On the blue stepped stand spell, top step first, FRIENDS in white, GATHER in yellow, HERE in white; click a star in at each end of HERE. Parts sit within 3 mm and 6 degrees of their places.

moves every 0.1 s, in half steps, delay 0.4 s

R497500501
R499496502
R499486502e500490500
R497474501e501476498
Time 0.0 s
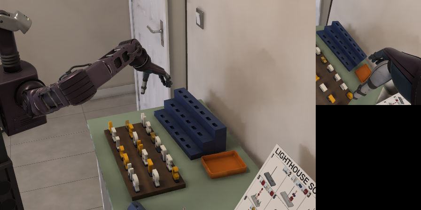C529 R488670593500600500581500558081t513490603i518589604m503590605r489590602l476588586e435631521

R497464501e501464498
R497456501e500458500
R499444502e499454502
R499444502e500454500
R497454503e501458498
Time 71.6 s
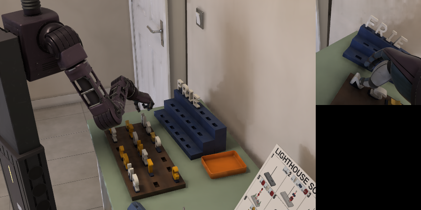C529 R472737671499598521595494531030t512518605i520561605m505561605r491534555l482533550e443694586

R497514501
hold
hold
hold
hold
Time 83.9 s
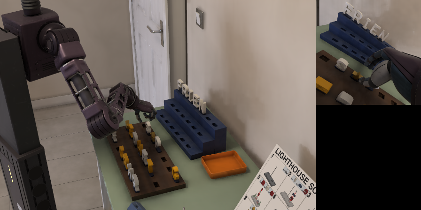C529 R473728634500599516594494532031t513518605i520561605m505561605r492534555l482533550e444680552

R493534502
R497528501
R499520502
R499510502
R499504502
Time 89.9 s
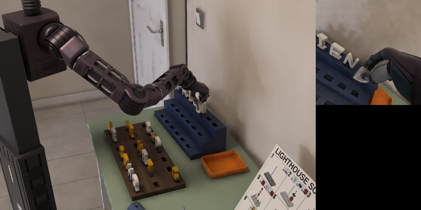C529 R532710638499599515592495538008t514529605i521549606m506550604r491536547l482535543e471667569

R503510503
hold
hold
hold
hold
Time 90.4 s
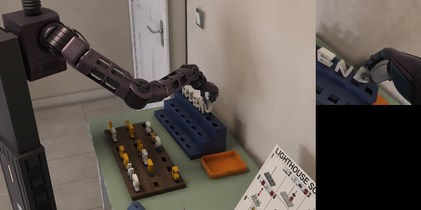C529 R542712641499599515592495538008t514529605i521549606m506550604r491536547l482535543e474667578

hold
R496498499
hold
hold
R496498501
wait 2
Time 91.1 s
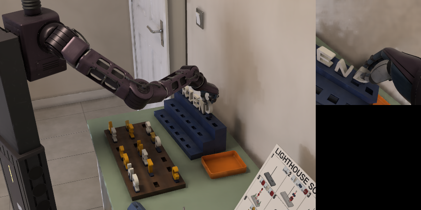C529 R542713641499599515592495538008t514529605i521549606m506550604r491536547l482535543e474668578

R497502501499504502500
R499506502499506504500
R499510502
R498510499
R496510499500502500500
R497508501
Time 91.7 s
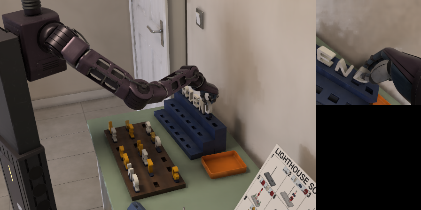C529 R542713641499599515593495537008t514529605i521549606m506550604r491536547l482535543e473668578

R499510502
R499510502
R497510501
R497508501
R498504499
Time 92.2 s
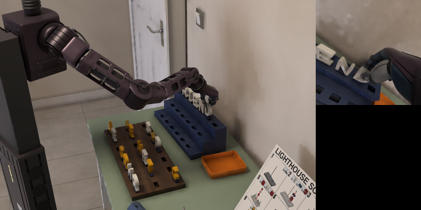C529 R542716641498599515594497535008t514529605i521549606m506550604r491536547l482535543e473669579

hold
hold
hold
Rt501512496i498493497m499496498
Rt501500500i500499500m500499500
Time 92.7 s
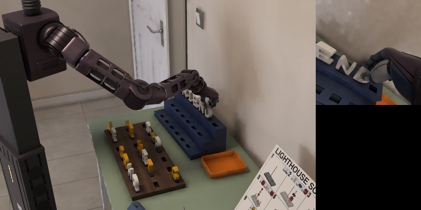C529 R542718641498599515594497535008t514529605i521549606m506550604r491536547l482535543e473669580

Rt500498500i500502500m500502500
Rt500496500i500504500m501504500
Rt500490499i500512499m500511500r500500501l500500501
Rt499490499i499512499m500511500r500500503l500500503
R497498501t499493500i499508500m499506501r500499504l500499503
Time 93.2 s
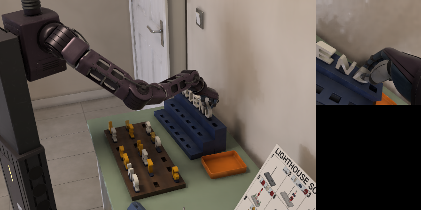C529 R542718641498599515594497535011t514527605i521550606m506550605r491536547l482535543e473669580

Rt499498500i499502500r500498506l501498505
Rl501498503
Rr500500502l500499502
Ri500499500r500500502l500500501
Rl500500501
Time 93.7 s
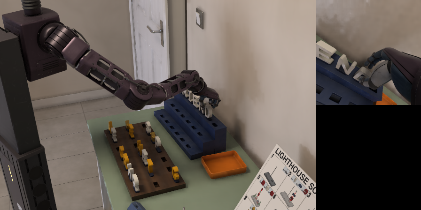C529 R542719641498599514594497535032t513518604i520562605m506561605r491536550l481535545e473669580

hold
R497492501l500500501
R496480501
R496468501e509484486
R492462499
R482466503
R467476504
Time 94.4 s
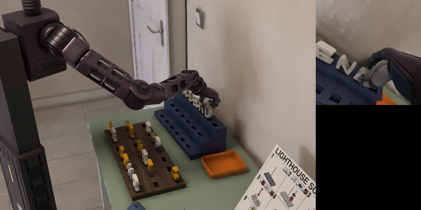C529 R542718641498599514594497535030t513518604i520561605m505561605r491534555l482533549e473669580

R454490506
R440504510
R430516516
R421524519498502499500
R416530520
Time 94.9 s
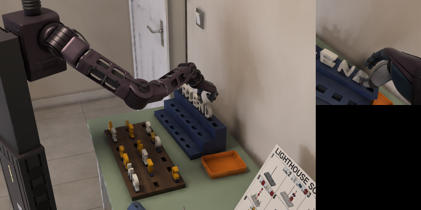C529 R539711642498599515594497535030t513518604i520560605m505561605r491534555l482533550e474667576

R410532518499502497500
R409532515
R410532513498500499500
R409532515498500499500
R409532517498502499500
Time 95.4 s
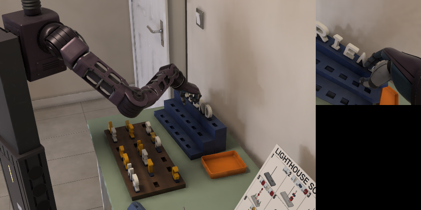C529 R521715645499599514594496534030t513518604i520560605m505561605r491534555l482533550e467673571

R410532518498502499500
R417532516498502499500
R427534512e465526506
R436538511
R451540508498500499500
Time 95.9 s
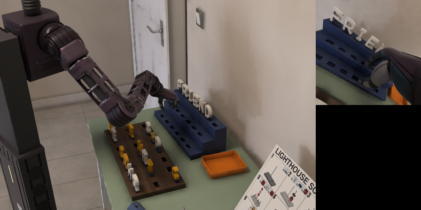C529 R497723649501599513594495533030t513518604i520560605m505561605r491534555l482533550e457682570

R465542506
R478542503
R491540503
R497534503
R499526502
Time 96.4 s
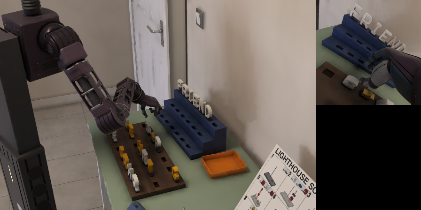C529 R481732652501599512595495532030t513518604i520560605m505561605r491534555l482533550e448689572

R499516502
hold
hold
hold
hold
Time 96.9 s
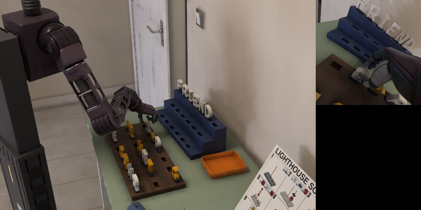C529 R477742653501599511595495532030t513518604i520560605m505561605r491534555l482533550e443691573

hold
R501500503
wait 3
Rt500505500i500495500m500495500
hold
Ri500495500m500494500
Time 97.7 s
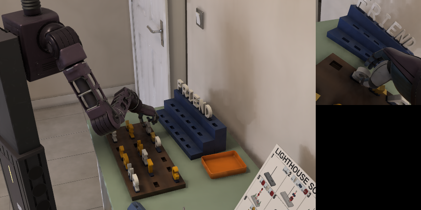C529 R477743653502599511595495532030t513518604i520560605m505561605r491534555l482533550e443692574

Rt500504500i500495500m500494500
Rt500504500i500495500m500494500
Ri500495500m500494500
Rt500504500i500495500m500494500
Rt500504500i500495500m500494500
Rt500499500i500495500m500499499
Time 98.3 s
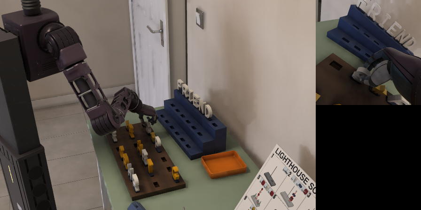C529 R477743653502599511595495532019t513523604i520555605m505554606r491534555l482533550e443692574

Rt500505499i500498499m500497498
Rt501514496i499495498m500494497r500500499l501500499
Rt502523491i498493496m499490495r500500498l501500498
Rt502524491i498490496m499489495
R500498500i498489496m499488494r500500498l501500498
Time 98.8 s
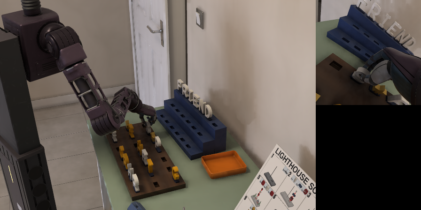C529 R477743653502599511595495532011t513525605i520548606m505548606r491534555l482533550e443692574

R500494500r500500498l500500498
R498484499r500500498
R497474501r500500498l500500498
R499460502e514490494
R499448502r500500498l500501498
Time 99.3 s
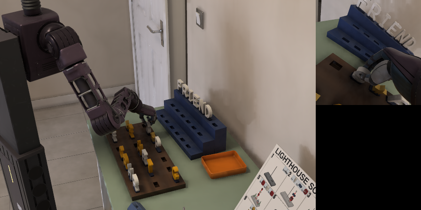C529 R477743653502599511595495532008t513527604i520548605m505548606r491534553l482533548e443692574

R499440502
R500436500
R506438502500498500500t503523491r500501498l500501498e492506504
R516442503503498499500e421544530
R530458486500500500500e379560550
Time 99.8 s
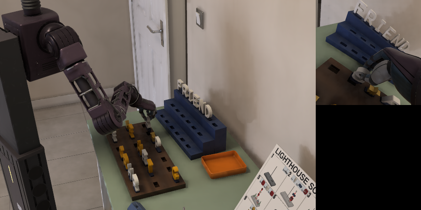C529 R477735653502599511595495532008t513527604i520548605m506548605r492534550l482533545e446690573

R546474466e430532530
R563482459498498499500r500501499
R581486456
R588488454499498497500
R585486458499498497500
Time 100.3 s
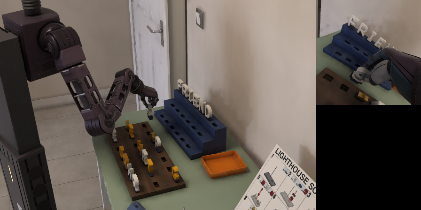C529 R481720652501599513594495532008t513527604i520548605m506548605r492535548l482535543e434696578

R582484461
R582486461500498500500
R585488458500496500500
R585484458
R585482458501498498500
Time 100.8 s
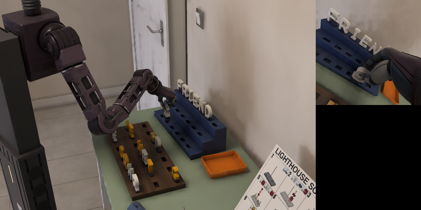C529 R501716640502599511594495534008t513527604i520548605m506548605r492536547l482535543e442692573

R579482462
R575484467500498500500
R572490479
R566494490
R553498504
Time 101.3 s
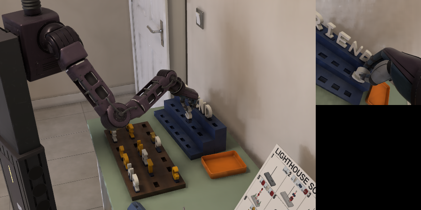C529 R521713630501599511593495536008t513527604i520548605m506548605r492536547l482535543e454684569

R544500514
R535504515
R525508512
R515512507
R505512504
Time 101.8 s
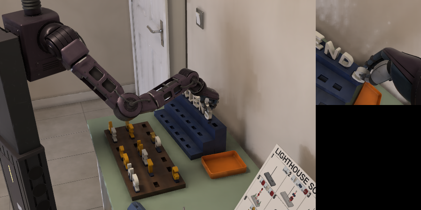C529 R542710624500599512593495538008t513527604i520548605m506548605r492536547l482535543e465677574

Rt504523491
R497500501501498498500
R497498501
hold
R497500501
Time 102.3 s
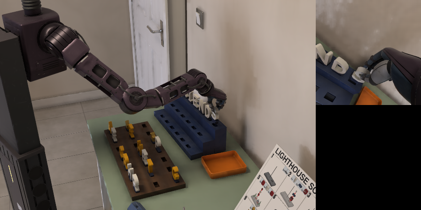C529 R548713627500599512593495537008t513527604i520548605m507548605r492536547l482535543e468675580

R497506501497498501500
R497510501497498503500
R497510503
R497508503
R497508501
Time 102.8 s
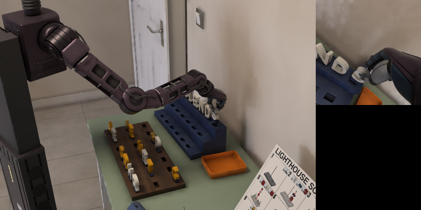C529 R548713627501599512592494538008t514527605i520548605m506547605r492536547l482535543e468675580

R496510499
R497498501
hold
hold
hold
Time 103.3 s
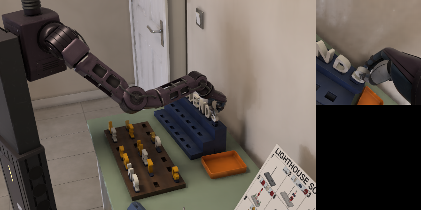C529 R548716627500599511592496539008t514527605i520548605m506547605r492536547l482535543e468675581

hold
hold
R496498499500498500500t502523490m498489495
R496496499500494500500
R496496499500492500500
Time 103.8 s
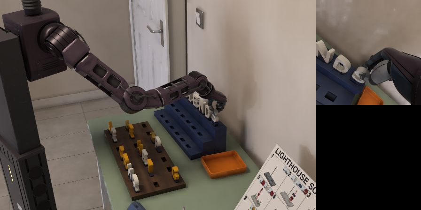C529 R548716627499599511592496539008t514527605i520548605m506547605r492536547l482535543e468675581

R497498501
R497502501
R497506503
R497508501
R497498501
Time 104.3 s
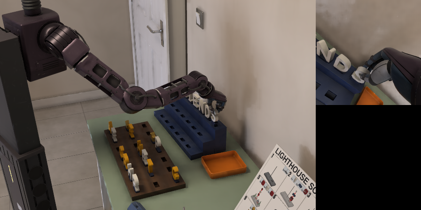C529 R548715627499599511591496542008t514527604i520548606m505547606r492536547l482535543e469674580

hold
Rt501522491m499489495
hold
hold
hold
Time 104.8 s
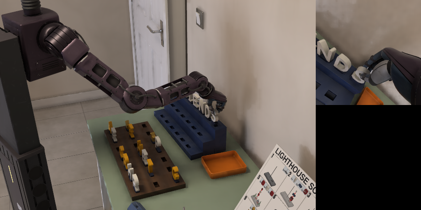C529 R548716627499599511590496543008t514528604i520548606m505547606r492536547l482535543e469674581

R497496501
R496494501501498498500
R496492499502498494500
R496492499505498491500
hold
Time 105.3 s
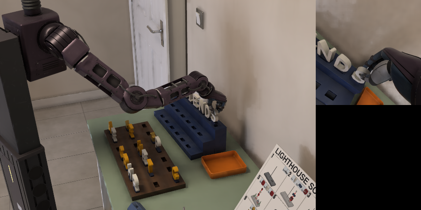C529 R548715627499599511590496543008t513528604i520548606m505548606r492536547l482535543e469674580

R498498499501498496500
hold
hold
hold
R498500499500504500500
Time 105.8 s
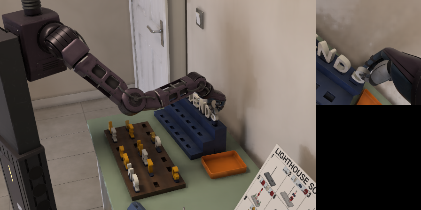C529 R548714627503599513589492544008t513528604i520548606m505548606r492536547l482535543e467675578

R499502497501506498500
R499502497
R498502499
R498504499
R497506501
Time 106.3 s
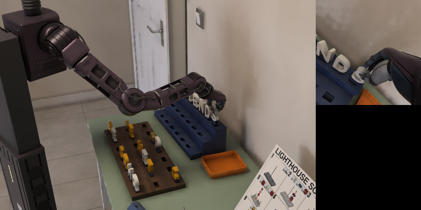C529 R548714627504599513590491544008t513528604i520548606m505548606r492536547l482535543e467675578

R497506501
R497506501t501521492i498488495
R498508499
R498510499
R497508501
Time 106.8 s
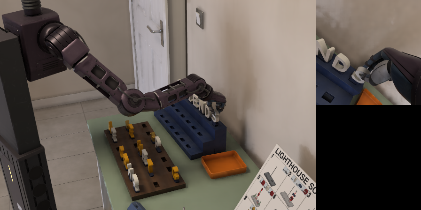C529 R548716626505599513590490542008t513528604i520548606m505548606r492536547l482535543e467676578

R496508501
hold
R498502499
hold
hold
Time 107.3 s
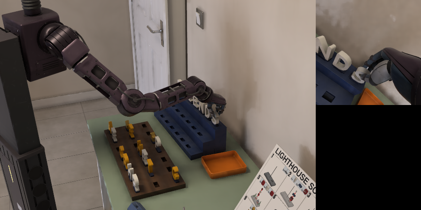C529 R548718626505599513590490542008t513527604i521548605m505547606r492536547l482535543e466677579

Rt501517494i497492497m500492496
Rt500506499i499497499m500497499
Rt500499500i500501500m500501500
Rt500497500i501503500m499503500
Rt500495500i501505500m500505500
Rt500489500i500513500m500514499r500500503l500499503
Rt500492500i499511500m500511499r500499503
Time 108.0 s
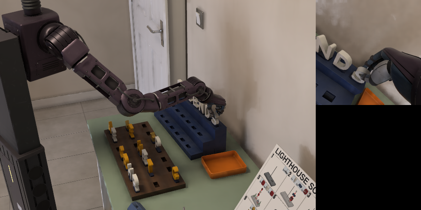C529 R548719626505599513590490542009t513527604i520548605m506548606r492536547l482535543e466677579

Rt500496500i499507500r500497504l500498505
Rt500501500m500502500r500499505l500499502
Rr500499504
Rl501500501
Rm500499500r500500502
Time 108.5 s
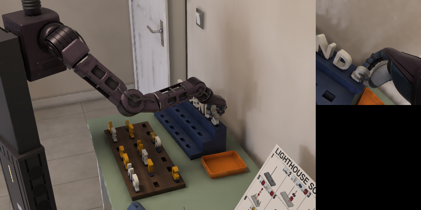C529 R548719626504599513590490542030t513517605i521559606m505559606r492536549l482534545e466677579

hold
Rl500500501
Rl500500501
Rl500500502
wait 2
R496498499
hold
